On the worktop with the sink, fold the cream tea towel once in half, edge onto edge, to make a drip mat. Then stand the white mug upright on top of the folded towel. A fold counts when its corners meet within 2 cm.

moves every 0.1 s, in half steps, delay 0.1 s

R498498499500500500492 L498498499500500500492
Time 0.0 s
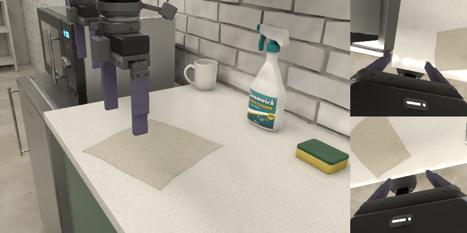C524 R480563394500600500554500416110e409480350 L442563488500600500554500416110e364483458

R500506500500498500500 L502504486500498500500
R506516502500494500478 L506516464500494500478
R511526505500490500500 L511526442500490500500
R516534509500488500467 L515534426500488500463
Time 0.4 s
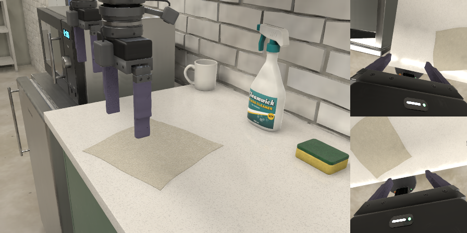C524 R482566395500600500557500418098e414480348 L444566481500600500557500418103e364482457

R516536509500486500500e581528436 L517536418500486500500
R518536510501486498500e603548413 L517536418500486500500
R519538512503486499480e599554428 L517538416501486498474
R517540516503486499500e575546464 L517540416501486498500
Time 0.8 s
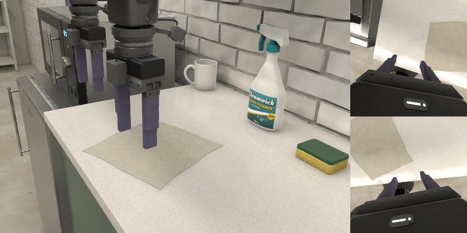C524 R485574397500600500565500424070e429486335 L448574465500600500565501424071e367482453

R516538513501486498480 L517540416498486499478
R516538513500486500500 L517538416498486499500
R516538513500486500481 L517538418498486499481
R517538511501486498500 L517538418498486499500
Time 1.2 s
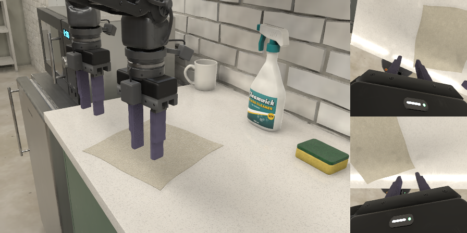C524 R490584400499600500574501432036e447497330 L453584444500600500574501433036e375483443

R513532510501488498488 L513532427501488498488
R510524508501490498500 L510524446501490498500
R507514505501494498500 L506516466
R501506503 L502506486498498499500
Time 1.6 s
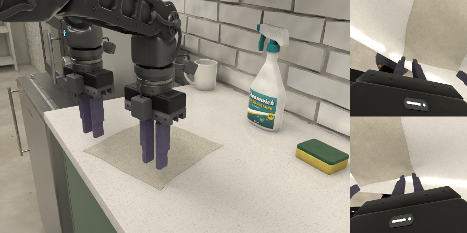C524 R493590402500600500578500438024e451501331 L456590432500600501579501438024e379485437

hold
hold
hold
hold
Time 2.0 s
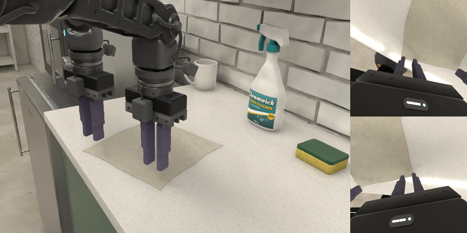C524 R493591402500600500579500438024e452501331 L456590431500600500579500439024e380485436

hold
R496494500 L495498502
L495496502
hold
hold
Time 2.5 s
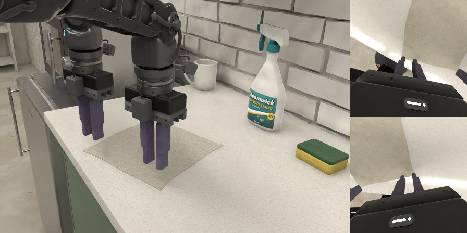C524 R493590402500600500579500438024e452501331 L455590431500600500579500439024e379485436

hold
R494514498500498500500 L495516496
R492530494 L492532492
R492536494 L492536492
R493534497498498499500 L494534493e512506486
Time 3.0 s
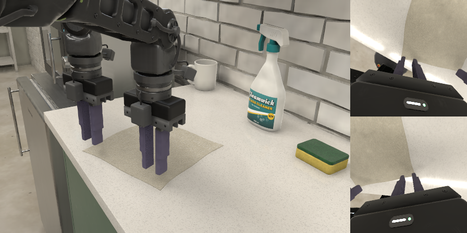C524 R492594401500600500579500439024e452502330 L455594430500600500579500439024e381485435

R494528500 L495528496
R496520498500500500500 L498518499
L497510501
R497500501
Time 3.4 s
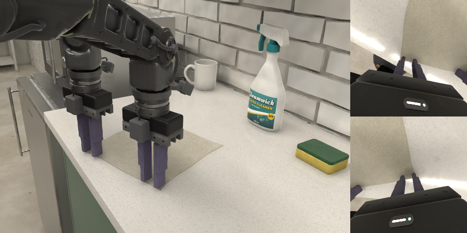C524 R492600401500600500580500440024e454504330 L455600429500600500579500439024e383487433

hold
hold
R498502499 L497504501
R498506499 L497506501
hold
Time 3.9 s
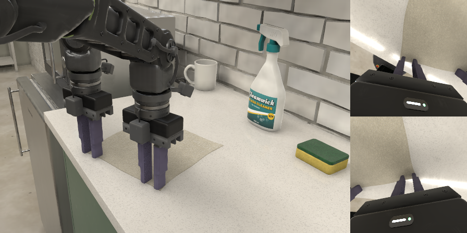C524 R492601401500600500580500439024e455504330 L455601429500600500579500439024e383487433

hold
R489506506 L507506494
R482506512500500500490 L514508488500500500490
R485506509500500500490 L509508489498500499490
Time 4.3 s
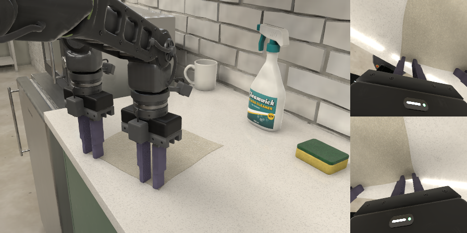C524 R490601401500600500580500440024e455504331 L456601428500600500579500439024e384487433

R492506503499500502490 L502508496498500499490
R495506502
hold
R498506499500500500493
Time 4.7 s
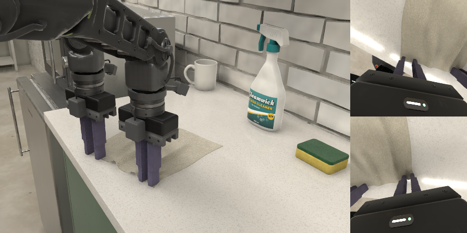C524 R489601402500600500580500440014e455504331 L457601428500600500579500439021e385488432

R498506499500500500493 L498508499499500502492
L498508499499500502493
R496506498500502500495 L498508499500500500493
L496508498500500500493
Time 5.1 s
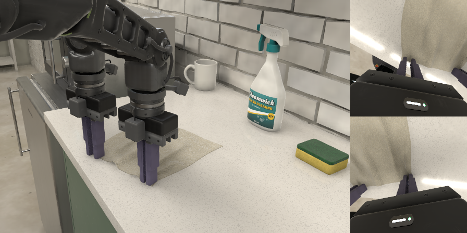C524 R489601403500600500580500440003e455504331 L457601428500600500579500439014e385488432

R499506497 L496508498500500500495
hold
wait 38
R499502497 L498504499
R497486497 L496486498
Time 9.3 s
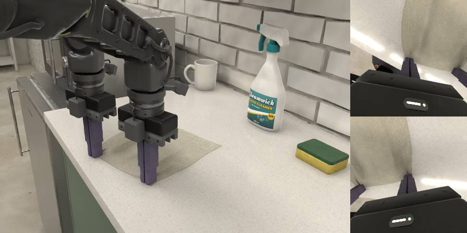C524 R489601403500600500579500439002e454503331 L457601427500600501579500439002e385488432

R497466497 L494466498
R494452498 L494454498
R494456498 L494458498
R496474500 L496476498
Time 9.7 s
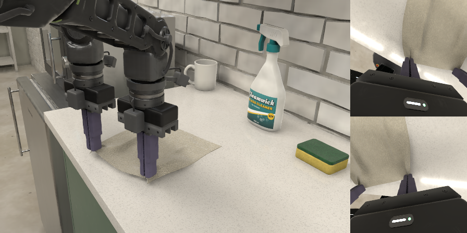C524 R489594402500600500579500439002e450500331 L457594427500600500579500439002e382486433

hold
hold
hold
L497498501
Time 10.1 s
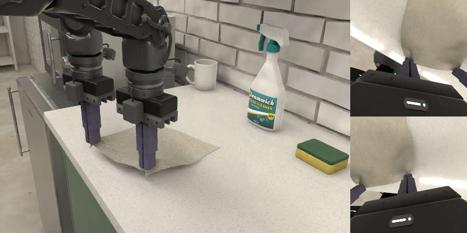C524 R489591402500600500579500439002e449499331 L456592427500600500579500439002e381486433

R496494498 L496494500
R493472495506500496500e468482489 L493472495504500495500
R491450490512500492500 L490452492510500491500
R489450489510500491500e409444510 L489450491513500490500
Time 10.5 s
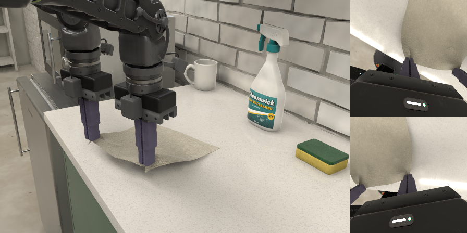C524 R488587401502600503579500439002e446497330 L456587426502600503579500439002e379485433

R486468496507498494500e456478492 L492460494510500491500
R490470498509498495500e511532437 L493466495509500493500
R499462491509502493500e509536430 L495466491509498495500
R498460490509502493500e491520453 L495464491509498495500
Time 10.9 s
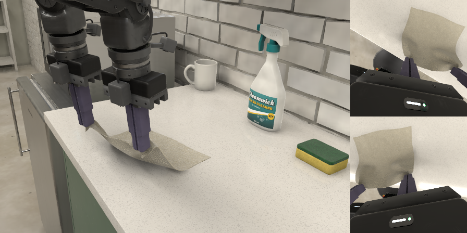C524 R487579400508599511580500440002e436493325 L454578424508599510579500439002e371482433

R489454495510500491500 L491456496510500491500
R490430494516500487500 L490430494517502485500
R491404490522500483500 L490404492523500481500
R491396490524500480500 L492394492526500480500
